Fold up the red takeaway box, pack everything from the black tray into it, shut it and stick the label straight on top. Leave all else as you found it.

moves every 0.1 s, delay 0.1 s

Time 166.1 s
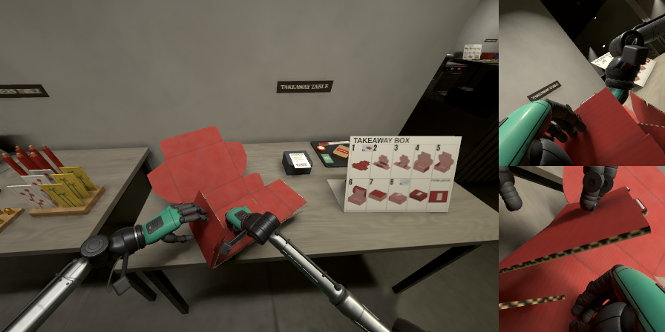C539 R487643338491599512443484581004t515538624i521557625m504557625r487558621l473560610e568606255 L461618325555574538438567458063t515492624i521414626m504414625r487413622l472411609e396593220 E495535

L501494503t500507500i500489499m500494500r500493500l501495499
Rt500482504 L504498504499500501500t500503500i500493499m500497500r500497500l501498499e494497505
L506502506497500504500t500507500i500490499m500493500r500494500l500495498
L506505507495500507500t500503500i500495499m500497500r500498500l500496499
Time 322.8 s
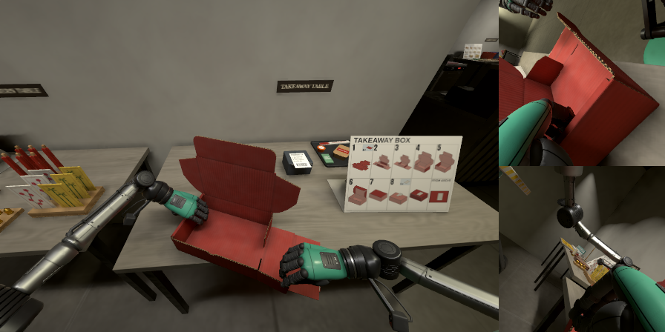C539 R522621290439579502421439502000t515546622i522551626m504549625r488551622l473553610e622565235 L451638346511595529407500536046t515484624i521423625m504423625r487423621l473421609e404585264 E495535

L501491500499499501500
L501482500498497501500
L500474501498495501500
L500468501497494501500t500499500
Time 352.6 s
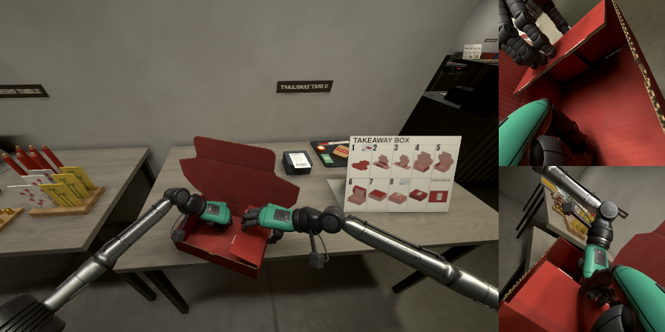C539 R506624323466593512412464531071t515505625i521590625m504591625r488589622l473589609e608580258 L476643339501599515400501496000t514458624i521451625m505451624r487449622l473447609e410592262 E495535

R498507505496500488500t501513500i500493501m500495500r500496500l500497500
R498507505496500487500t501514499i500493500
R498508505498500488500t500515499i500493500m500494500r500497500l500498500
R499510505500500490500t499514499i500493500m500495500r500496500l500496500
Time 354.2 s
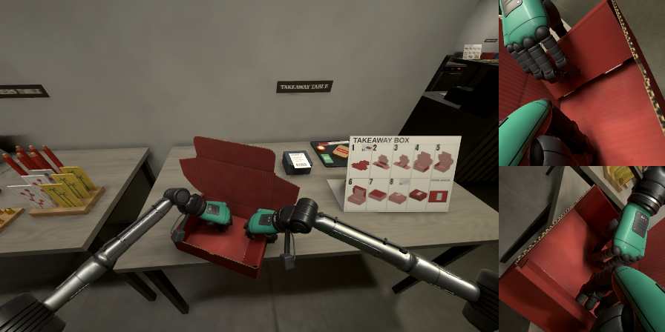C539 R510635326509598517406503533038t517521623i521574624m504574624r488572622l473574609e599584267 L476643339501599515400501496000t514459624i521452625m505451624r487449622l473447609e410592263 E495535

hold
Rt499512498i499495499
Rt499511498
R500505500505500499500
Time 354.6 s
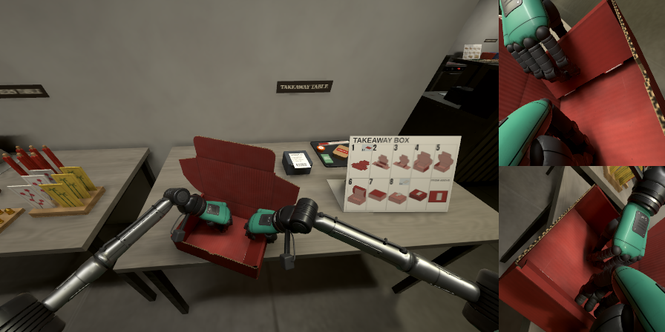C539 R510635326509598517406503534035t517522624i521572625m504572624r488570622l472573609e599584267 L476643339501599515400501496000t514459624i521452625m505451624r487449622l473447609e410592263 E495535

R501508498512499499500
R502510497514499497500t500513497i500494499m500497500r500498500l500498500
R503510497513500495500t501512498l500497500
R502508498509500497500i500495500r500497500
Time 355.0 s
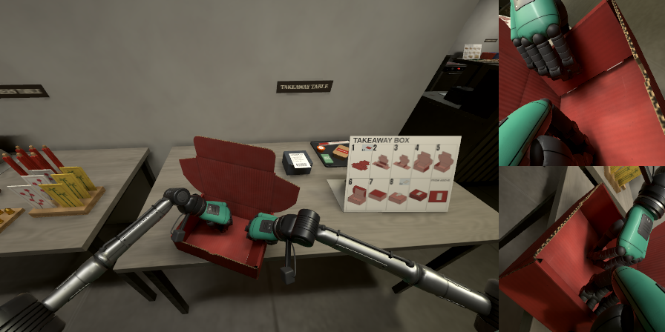C539 R511637325513594533406501534028t515527623i521569624m504571624r488569622l472572609e601586262 L476643339501599515400501496000t514459624i521452625m505451624r487449622l473447609e410592263 E495535

R500505500t502509499i500495500m500498500r500497500l500497500
Ri500495500m500498500
Rt503509498i500495499m500497500r500497500l500497500
Rt503510498i500494499m500497500l500497500
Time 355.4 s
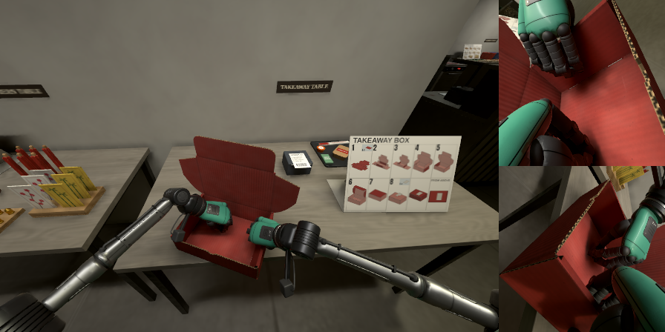C539 R512637325515591538406501534023t515529623i521567625m504568624r488566622l472568609e602586261 L476643339501599515400501496000t514459624i521452625m505451624r487449622l473447609e410592263 E495535

R500504501500499499500r500498500
R501504500501499500500t503511498
R502505499502499500500i499493499m500498500r500499500l500499500
R502506499502499500500t503511497i499492498r500498500l500498500
Rm500497499
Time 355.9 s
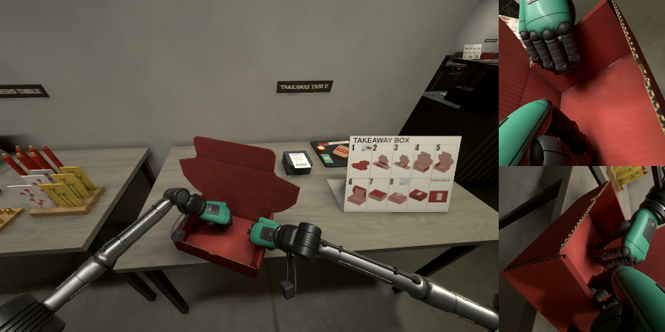C539 R512637325514590541406500533021t515531623i521568625m504567625r488564622l472566609e602586260 L476643339501599515400501496000t514458624i521451625m505451624r487449622l473447609e411592263 E495535

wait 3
Rt504510498i500491498m500497499r500498499
hold
hold
Rt505513497i500490498m500496499
R501504501t505517494i500487497m500494498r500498499
R502503500t505518494
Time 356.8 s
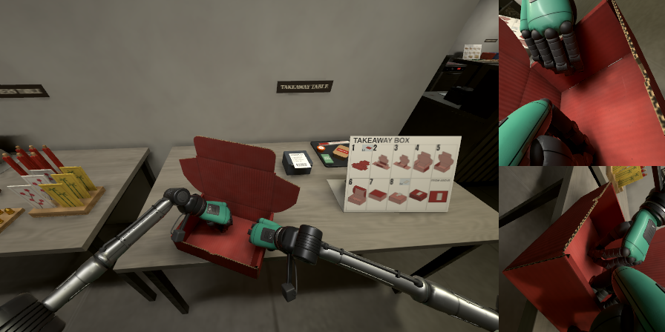C539 R512637325514590542406499533021t516531624i521567625m504566625r488563621l472564609e603586259 L476643339501599515400501496000t514458624i521451625m505451624r487449622l473447609e411592263 E495535

R502502500t505519493i500486496m500493498l500499500
R501501500
R500500500t505518494i499486496
R501499500
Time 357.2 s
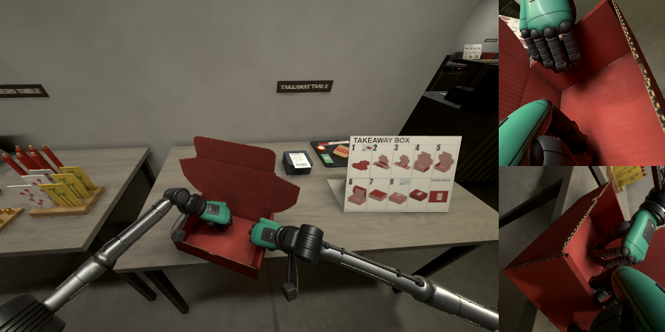C539 R513637324514590542406500533019t517532623i521567625m504565625r488563621l472563609e603585259 L476643339501599514400501496000t514458624i521451625m505451624r487449622l473447609e411592262 E495535

R501498500
hold
R501498500
hold
hold
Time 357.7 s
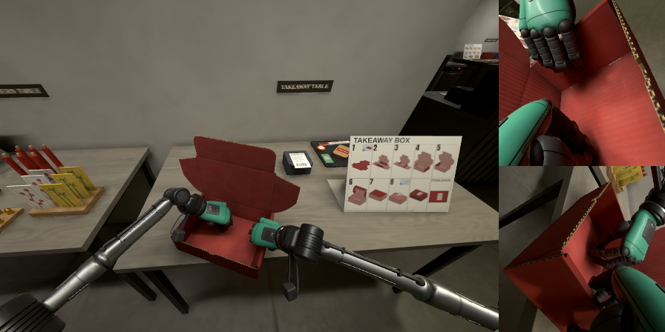C539 R513637324514590541405500533018t517533623i521567625m504565625r487563621l472563609e603585259 L476643339501599514400501496000t514458624i521451625m505451624r487449622l473447609e411592262 E495535

Rt504521492i499483495m501492496r500497499
R501499500t505528488i499479493m501490496r500496499
Rt505529487m501489495
Rt505530486i499478492m500488495l500499500
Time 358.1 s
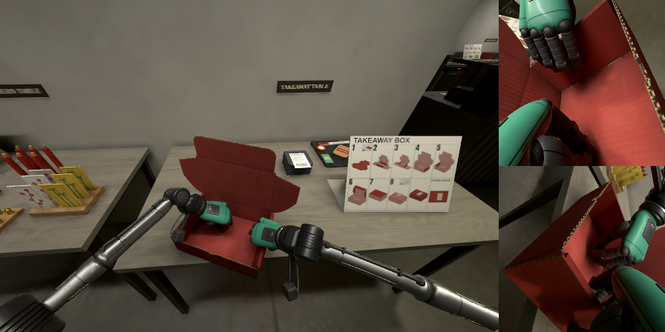C539 R513637324514590542405500533017t517534623i521566625m504565625r487562621l472563609e603585259 L476643339501599514400501496000t514458624i521451625m505451624r487449622l473447609e411592262 E495535

R501499500t505530486i499478492r501496499l500498500
Rm500489496
Ri500481493
hold
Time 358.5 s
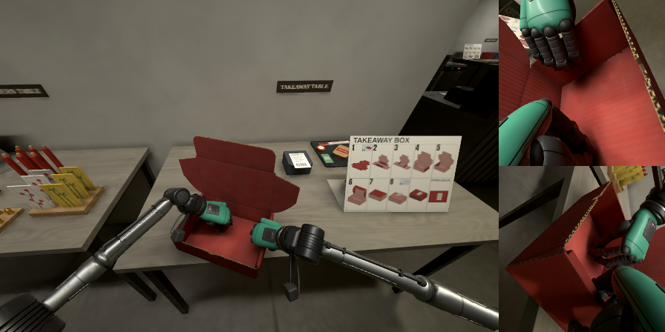C539 R513637324515590541405500533009t517537623i520560624m504560623r488560620l472561609e603585259 L476643339501599514400501496000t513459624i521452625m505451624r487449622l473447609e410592262 E495535

Rt504526488i500487495m500492497r500498500l500498500
Ri500486495
Rr500497499l500498500
Rt503527487i500485495m501491497l500498500
R498499501t503525489i500486496m501492497l500498500
R498500501501500500500t502521491i500489496m501493497
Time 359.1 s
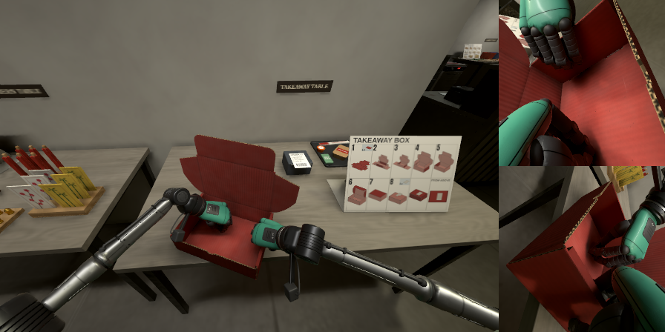C539 R513637324515590541405500533004t518539623i520558624m504558624r488558620l472559609e603585259 L476643339500599515400501496000t513459624i521452624m505451624r487449622l473447609e410592262 E495535

R498502501502500500500t502518493i500491497m500494498r500499500
R498504500503500499500t501516494i500493497m500495498
R498506500504500499500t501515494i500494498m500496498
R498509500504500499500t501514495i500495498
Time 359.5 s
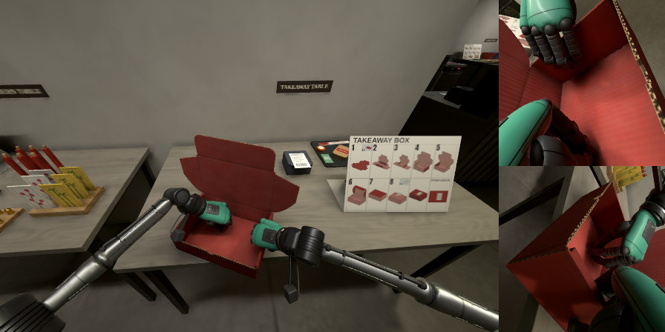C539 R513637324515588545405500533004t518538623i521557624m504557624r488558621l472558609e603586258 L476643339500599515400501496000t513459624i521452624m505451624r487449622l473447609e410592263 E495535

R499511499503500498500t501513495m500497498
R499512500503500498500t502513496i500497499
R499513501503500498500t503512496
R499513501502500499500
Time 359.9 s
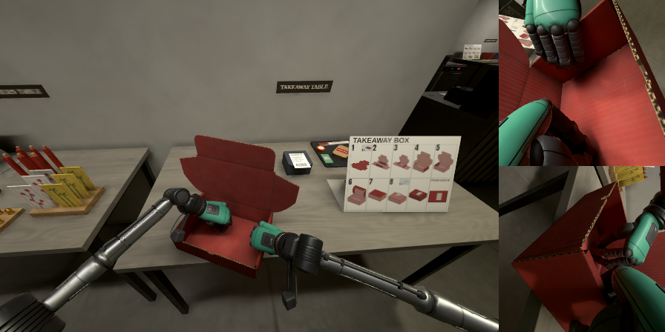C539 R513638324517585550405500533005t516537623i521557624m504557623r488558621l472558609e603587256 L476643339500599515400501496000t513459624i520452624m505451624r487449622l473447609e410592263 E495535

R499512501502500499500
R499511501
R499511501500500499500t504512496m500498500
R499512501501500499500
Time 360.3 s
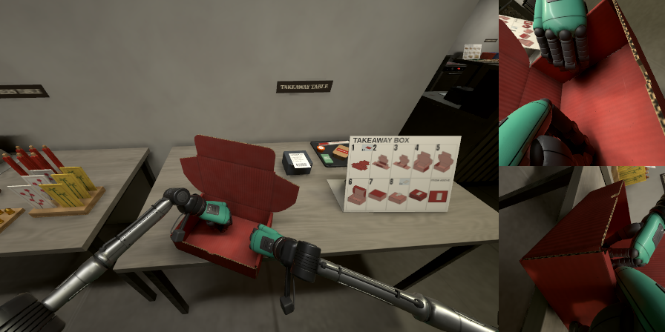C539 R513641325518583554405499533005t515537623i521557624m504557623r488558621l472558609e601589255 L476643339500599515400501496000t513459624i520452624m505451624r487449622l473447609e410592263 E495535

R499513500t501513496i499496499m500500501
R500514500501500499500r500501500
R500516500
R500516501
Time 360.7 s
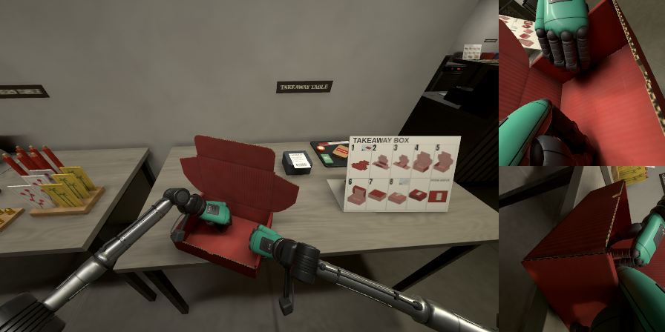C539 R513641325518582554406499533005t514536623i521556624m504557624r488558620l472558609e601589254 L476643339500599515400501496000t513459624i520452624m505451624r487449622l473447609e410592263 E495535

R501516501502499498500
hold
hold
R500514501t504516494i500496498 Lt504484494i500507498m500503499
R500513501502500498500t504518494i500495498m501499500 Lt504481492i499508496m500504498
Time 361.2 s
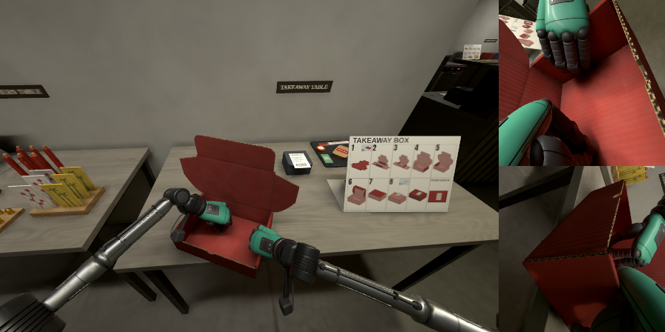C539 R513642325518582554406499533006t513536624i520555624m504557624r488559621l472558609e601589254 L476643340500599515400501496000t513459624i520452624m505451624r487449622l473447609e410592263 E495535

R500510501
R500508501501499499500m500499499
R499506501500499499500
R499504501 Li500508497
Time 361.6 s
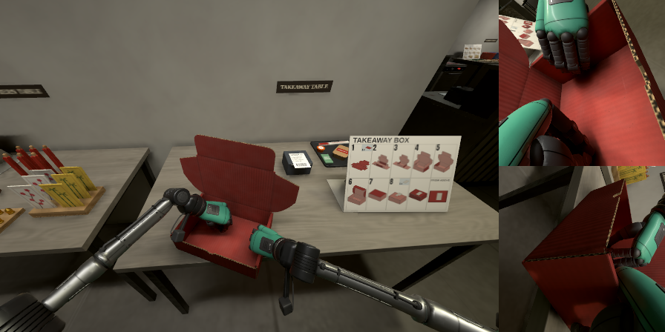C539 R513642324518583553406499533005t513536623i521556624m504557624r488559621l472558609e601589255 L476643339500599515400501496000t512458624i520452624m504451624r487449622l473447609e410592263 E495535

R499501501500499500500
R498500501
R498499501500500500500i500493497
R498498501
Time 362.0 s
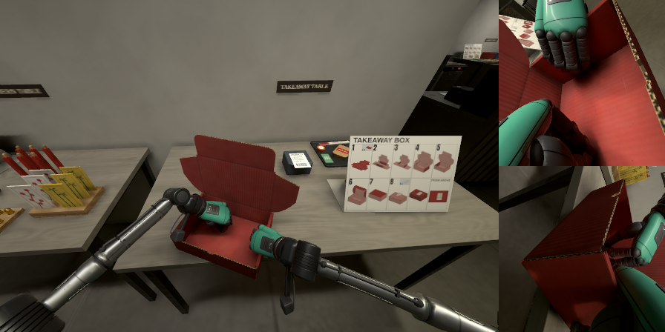C539 R513641324518583552406500533005t514537623i521557624m504558624r488559621l472558609e601589254 L476643339500599515400501496000t513458624i520453624m504451624r487449622l473447609e410592262 E495535

L497508500
Rt502516494m501497499 L498505500
L499499500
Ri499492497 L499490500
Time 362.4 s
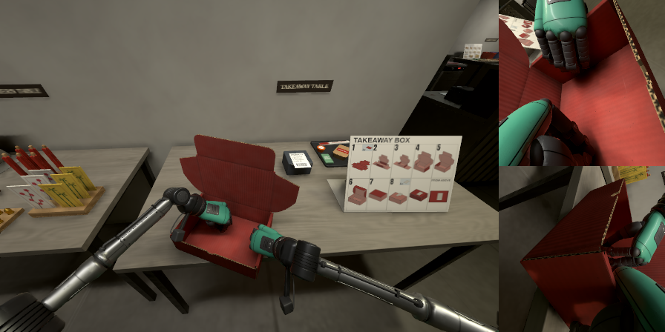C539 R513641324518583552406500533005t514537623i521557624m504558624r488559621l472558609e602589254 L476643339500599514400500496000t513458624i520452625m504451624r487449622l473447609e410591262 E495535

Rt501517494i499491497l500498500 L499474499
Rm500496499 L497462498m500504498
Rl501498499 L496458497
Rl501498499 L495460498e489487506
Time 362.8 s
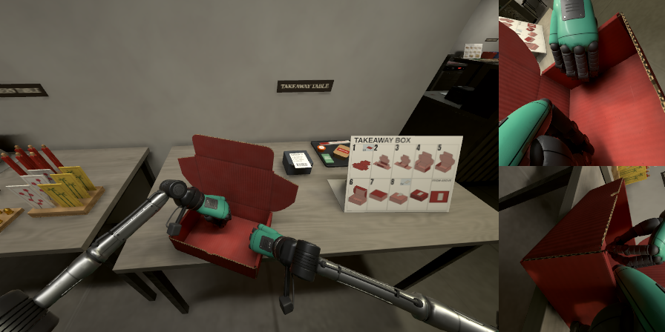C539 R513641324518583552406500533005t514538624i521557625m505558624r488559621l472557610e602589254 L475631338499599514400500496000t513457624i520451625m504451624r487449622l473447609e407588263 E495535

L493461498
L490465497499498499500
R502500503500498500500 L480476495499493497500t503488495i500506497m500501499r500498500l500498500
R504500506500497500500 L470487492498488496500t503496499i500500499m500498500r500497500l500497500
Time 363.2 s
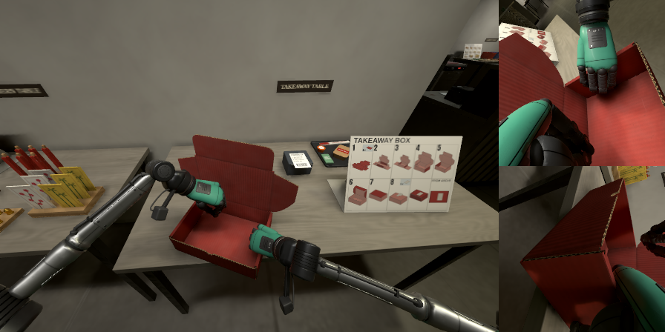C539 R513641324518584552406500533005t514538624i521557625m505558624r488559621l473557609e602589254 L472616337500599514400500495000t513457623i520451625m504451624r487449622l473447609e403584264 E495535

R506500509500497500500 L464493491498485495500t502507501i501490501m500491501r500493500l500494500
R507500512500496500500 L463494491498485495500t502505501i500496500m500495501r500497500l500497500
R508498514500495501500 L464494491498485495500t501509501i500492500m500492501r500493500l500493500
R509499514500495501500 L465494491498485495500t500503500i500498500m500498500r500498500l500497500
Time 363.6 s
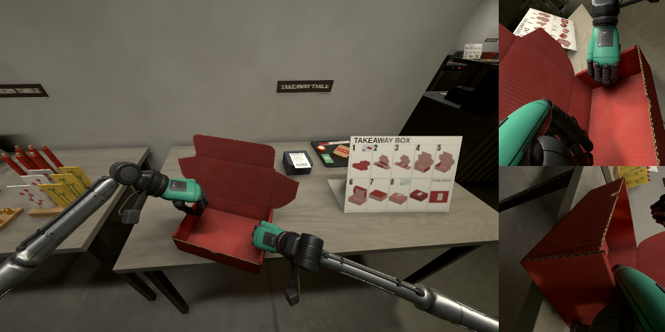C539 R515641328515584553404500527005t514538624i521557625m505558624r488559621l473557609e605584258 L456611333505599512404508472002t515462624i521444625m504444625r487444621l473442609e390581250 E495535

R508499514500496500500 L465494492498485495500t500506500i500494500m500494500r500494500l500494500
R507499513500496500500 L465495492498486495500t500502500i500498500m500498500r500498500l500498500
R507499513500495500500 L465495491498486495500t500505500i500495500m500495500r500495500l500495500
R508500513500495500500 L466494491498486495500t500502500i500498500m500498500r500498500l500498500
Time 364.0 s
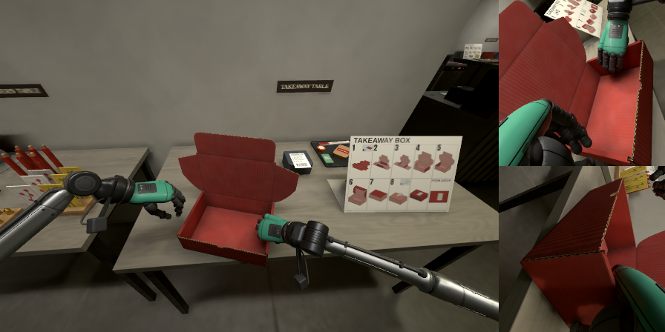C539 R519640334511584553402500520005t514538624i521557625m505558624r488559621l473557609e606580261 L440609329510599511414514451012t515467624i521439625m504439625r487439621l473437609e382575236 E495535

R508500513500495501500t500516493i499490496l501499500 L473495493498488496500t500504500i500496500m500496500r500496500l500496500
R509500514500495501500 L482497495499492498500i500498500r500498500l500498500
R509500514500496500500 L491499498
R509499513500496500500
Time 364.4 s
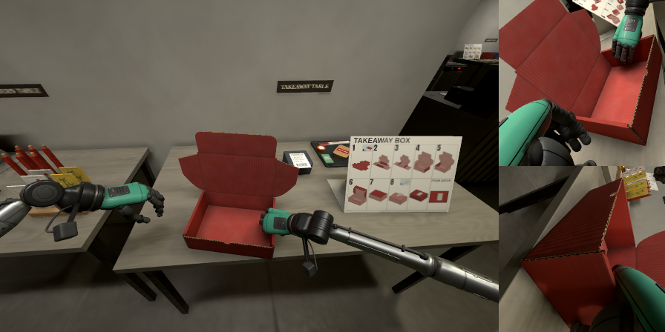C539 R522640340507584554401500513005t513538623i521557625m505558624r488559621l473558610e608576265 L430607327513598511423517438020t515471624i521436625m504435625r487435621l473433609e378570230 E495535

R508500513500495500500
R508500514500495500500
R508500513500495500500
R508500513500495500500
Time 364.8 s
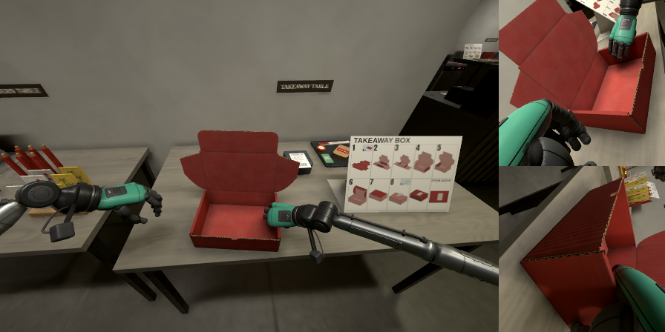C539 R525641346504584555400500506005t513538623i521557624m505558624r488559621l473558610e608573268 L430607327513599511423517438021t515471624i521436625m504435625r487435621l473433609e378570230 E495535

R508500513500495500500
R508499514500496501500
R507499514500496501500
R507500512500495500500
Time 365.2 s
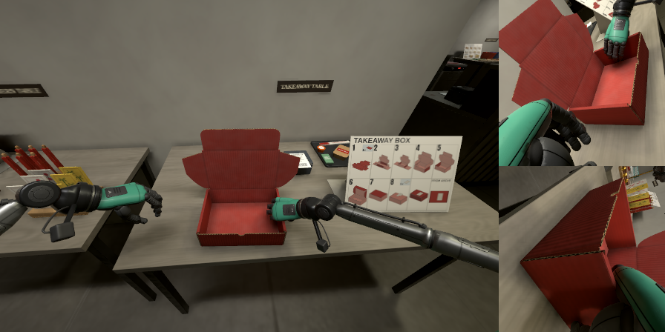C539 R529641351500584555400500499005t513538623i521557624m505558624r488559621l473558610e608570271 L430607327513599511423517438021t515471624i521436625m504435625r487435621l473433609e378570230 E495535

R506500509500496500500
R504499506500498500500
R502499503500499500500
R501499501
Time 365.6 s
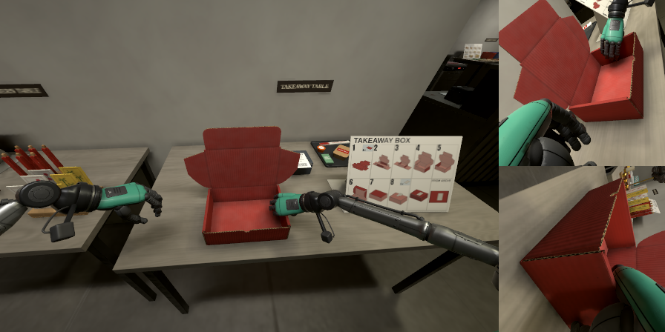C539 R531641356497584554400500494005t513538623i521557624m505558624r488559621l473558610e606569273 L430607327513599511423517438021t515471624i521436625m504435625r487435621l473433609e378570230 E495535

hold
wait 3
R501499499
R501499498
hold
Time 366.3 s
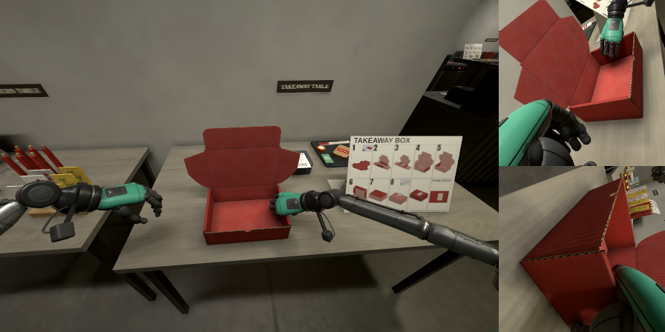C539 R531640356496584554400500493005t513538623i521557624m505558624r488559621l473558610e607569273 L430607327513599511423517439021t515471624i521436625m504435625r487435621l473433609e378570230 E495535

hold
hold
R500501500
R500502501t500512496i500493497m500497499l500499500
Rt500504499i500497499m500499500
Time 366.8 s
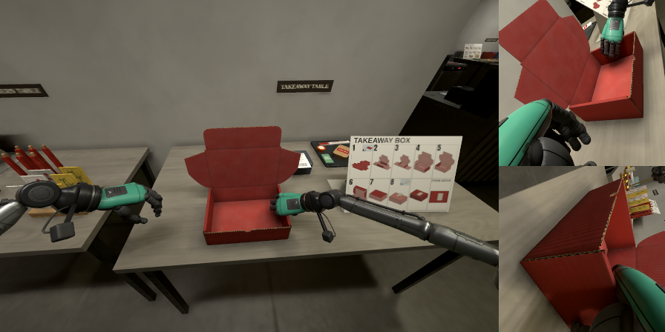C539 R531641356496584554400500493005t513538623i521557624m505558624r488559621l473558610e606570273 L430607327513599511423517439021t515471624i521436625m504435625r487435621l473433609e378570230 E495535

R500500500t500499500i500501500m500501500r500501500l500501500
Rt500499500i500501500r500502500l500502500
Rt500499500i500502500m500502500r500503500l500503500
Rt500498500i500502500m500503500r500503500l500503500
Rt500494500i500506500m500506500r500506500l500507500
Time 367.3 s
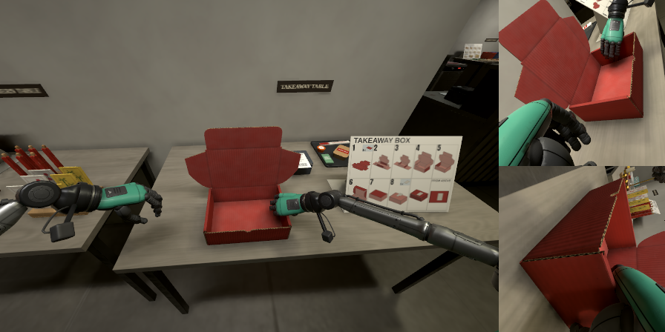C539 R531641356496584554400500493009t513535624i521559625m504560625r488561621l473560610e606570273 L430607327513599511423517439021t515471624i521436625m504435625r487435621l473433609e378570230 E495535

Rt501488500i500512500m500511500r500510501l499513500
Ri500510501l500512500
Rt501493501m500506501
Rt501497501
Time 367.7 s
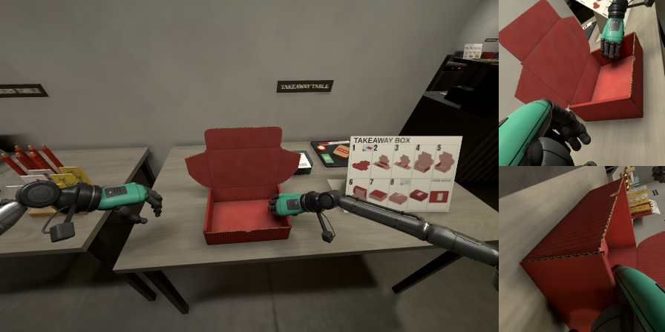C539 R531641356496584554400500493031t514524624i521570625m504570625r488571621l472572610e606570273 L430607327513599511423517439021t515471624i521436625m504435625r487435621l473433609e378570230 E495535

hold
R500498500t501499500i500501500m500501500r500501500
R500490500499501500500
R499480500497502500500t500499500i500502500m500501500r500502500l500501499
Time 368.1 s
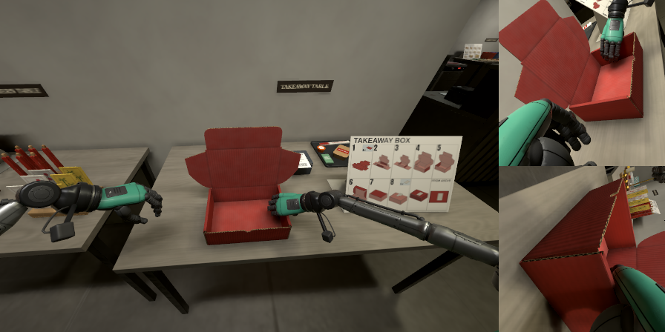C539 R531639356497584554400500494034t515522625i521571626m504572625r488572622l473574610e607569273 L430607327513599511423517439021t515471624i521436625m504435625r487435621l473433609e378570230 E495535

R499470499495502499500t500499500m500501500l500502499e505484505
R499463499493502499500t500498500i500502500m500502500r500502500l500503500
R499461499493503500500
R500462499493504500500t500498500m500502500
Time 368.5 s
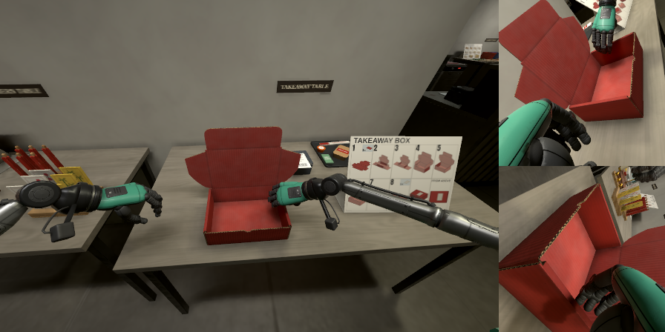C539 R531625355499589546400500498038t515520625i521574626m504573625r488574622l473577609e609562275 L430607327513599511423517439021t515471624i521436625m504435625r487435621l473433609e378570230 E495535

R505465499493507501500t500497500i500502500m500502500r500502500l500502500
R510469499493510502500t500498500l500501500
R514474499494514502500t500496500i500504500m500504500r500504500l500503500
R517478499494517502500t500498500i500502500m500502500r500502500l500501500
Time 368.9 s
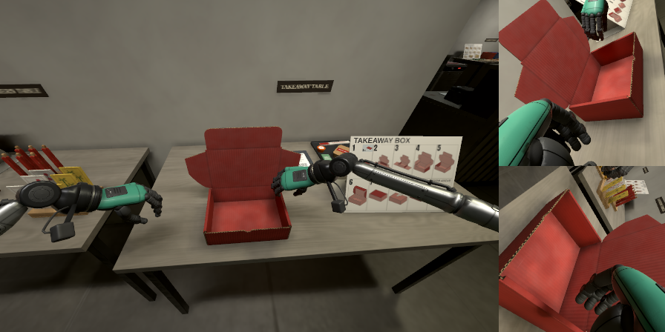C539 R535611354503593537401498513043t515518625i521576626m504576625r488576622l473578609e612557273 L430607327513599511423517439021t515471624i521436625m504435625r487435621l473433609e378570230 E495535

R518480499495518502500t500495500i500504500m500504500r500504500l500504500
R519480498495518502500t500498500i500502500m500501500r500502500l500502500
R519480497495518503500t500495500i500505500m500505500r500505500l500505500
R519480498495518503500t500499500i500502500m500502500r500502500l500502500
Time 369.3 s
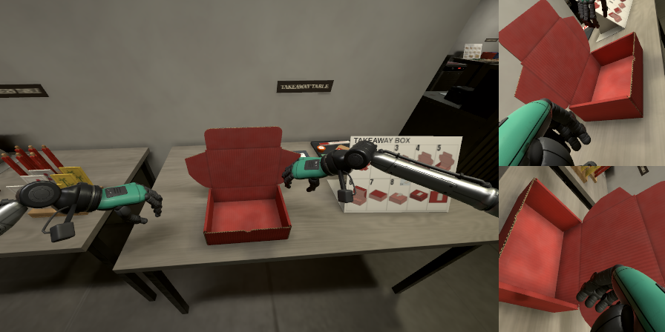C539 R542604353508595529407497536049t515514625i521579626m504579626r488580622l473581610e616553270 L430607327513599511423517439021t515471624i521436625m504435625r487435621l473433609e378570230 E495535

R519480498494517502500t500495500i500505500m500506500r500505500l500505500
R519479498494517502500t501498500i500502500m500502500r500502500l500502500
R519479498494518502500t501494500i500506500m500505500r500506500l500505499
R519480499495518502500t500498500i500502500m500502500r500502500l500501500
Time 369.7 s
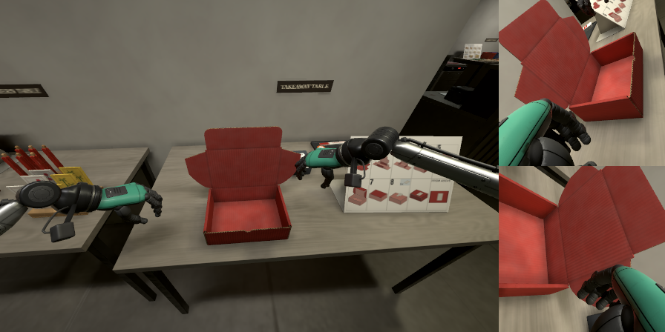C539 R552594352511598517422498563059t515510625i521584626m504584626r488585622l473587609e620548264 L430607327513599511423517439021t515471624i521436625m504435625r487435621l473433609e378570230 E495535

R520480498495518502500t500494500i500505500m500506500r500506500l501502500
R521481496495518503500t500497500i500502500m500503500r500502500l500502500
R527483493496518503500t500494500i500506500m500506500r500505500l500505498
R530486491498517502500
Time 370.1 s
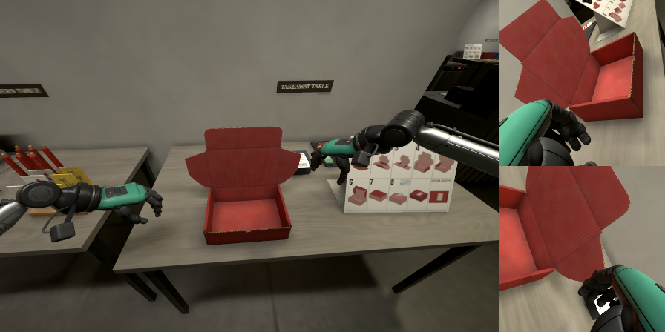C539 R560587350510599509440499580068t515506625i521588626m504589626r488589622l473590609e621545261 L430607327513599511423517439021t515471624i521436625m504435625r487435621l473433609e378570230 E495535

R520492493499511501500m500503500r500503500 L500499499
hold
R500500500
hold
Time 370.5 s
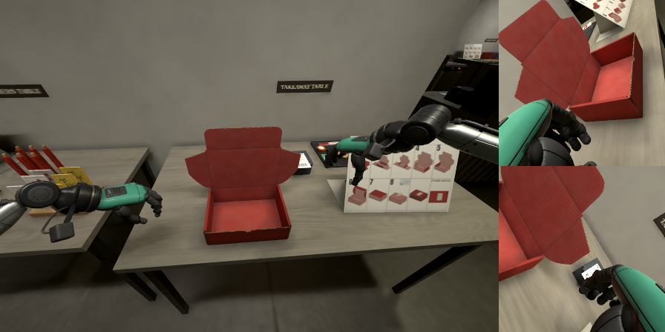C539 R567584348510599506451500587075t515502625i521592626m504592626r488592622l473590609e624541255 L430607327513599511423517439021t515471624i521436625m504435625r487435621l473433609e378570230 E495535

hold
hold
R515494495499508501500t500497500i500502500m500502500r500503500l499506498
R530489491499516502500t500496500i500504500m500504500r500504500l499507497
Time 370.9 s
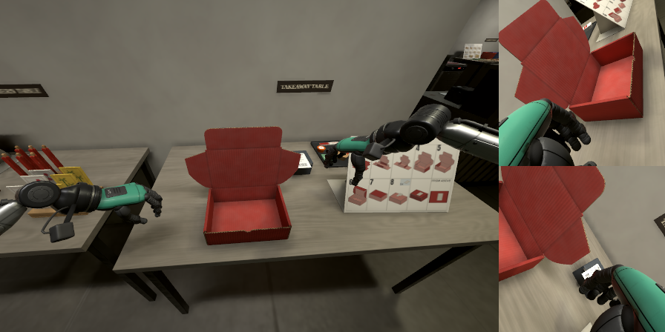C539 R570583347510599505455500589076t515501625i521592626m504592626r488593622l473591609e624540254 L430607327513599511423517439021t515471624i521436625m504435625r487435621l473433609e378570229 E495535

R535487489499518502500t500496500m500504500r500504500
R534487489498518502500t500497500i500503500m500503500r500503500l499504498
R534487490498519502500t500497500i500503500m500503500r500504500l499505498
R535488490498519502500t500497500i500503500m500504500r500504500l499506497
